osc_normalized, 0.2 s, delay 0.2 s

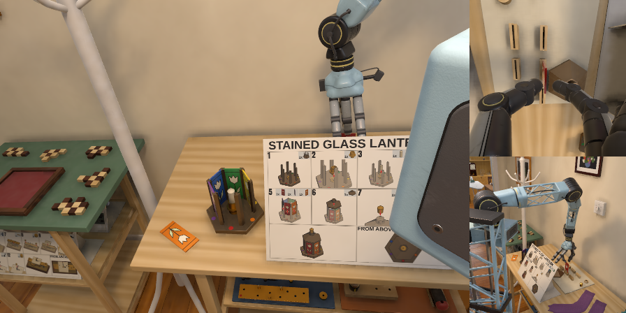R 624 -387 154, -17 -2 -99, -65 75 9, 15, tips 0 -21 175, 30 124 157, 0 18 178, -30 125 157. Camera 143 308 680, 69 -42 -60, -59 -79 -13

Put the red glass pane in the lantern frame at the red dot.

[0.004, 0.005, -0.072, 0.000, 0.000, 0.000, 0.81, 0.000, 0.000, 0.000, 0.000, 0.000, 0.000, 0.000, 0.000, 0.000, 0.000, 0.000, 0.000]
